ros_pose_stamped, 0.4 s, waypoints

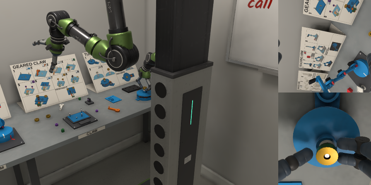R 412 -264 57, 0 0 -100, -100 -10 0, 32, tips 0 -25 129, 12 24 131, -12 24 130. L 464 341 382, 80 21 -56, -54 -14 -83, 126, tips 0 75 145, 12 -74 147, -12 -74 147. Base. Camera -733 751 692, 70 -59 -39, -65 -76 -1
right_pose: {position: {x: 0.4124, y: -0.2644, z: 0.0572}, orientation: {x: -0.741, y: 0.671, z: 0.000, w: 0.002}}
right_gripper: {position: 0.0316}
right_thumb: {thumb_x: 0.0000, thumb_y: -0.0245, thumb_z: 0.1293}
right_index: {index_x: 0.0115, index_y: 0.0244, index_z: 0.1312}
right_middle: {middle_x: -0.0115, middle_y: 0.0239, middle_z: 0.1302}
left_pose: {position: {x: 0.4641, y: 0.3413, z: 0.3817}, orientation: {x: -0.699, y: 0.539, z: -0.287, w: 0.372}}
left_gripper: {position: 0.1261}
left_thumb: {thumb_x: 0.0000, thumb_y: 0.0752, thumb_z: 0.1454}
left_index: {index_x: 0.0115, index_y: -0.0741, index_z: 0.1465}
left_middle: {middle_x: -0.0115, middle_y: -0.0741, middle_z: 0.1465}
base: {forward: 0.0000, left: 0.0000, turn_left: 0.000}

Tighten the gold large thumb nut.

right_pose: {position: {x: 0.4110, y: -0.2646, z: 0.0571}, orientation: {x: -0.885, y: 0.466, z: 0.001, w: 0.000}}
right_gripper: {position: 0.0318}
right_thumb: {thumb_x: 0.0000, thumb_y: -0.0249, thumb_z: 0.1293}
right_index: {index_x: 0.0115, index_y: 0.0237, index_z: 0.1302}
right_middle: {middle_x: -0.0115, middle_y: 0.0240, middle_z: 0.1300}
left_pose: {position: {x: 0.4639, y: 0.3411, z: 0.3819}, orientation: {x: -0.699, y: 0.539, z: -0.287, w: 0.373}}
base: {forward: 0.0001, left: 0.0000, turn_left: 0.000}
